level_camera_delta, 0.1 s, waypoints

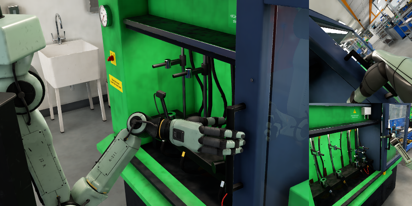R 179 484 952, 98 9 19, 20 -10 -98, 115, tips 20 -13 147, 27 132 146, 5 126 149, -16 126 145. Camera 1826, -2 38 92, 100 6 0

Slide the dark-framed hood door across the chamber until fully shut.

R479500545499500500494t500500500i500490504m500500500r500500500
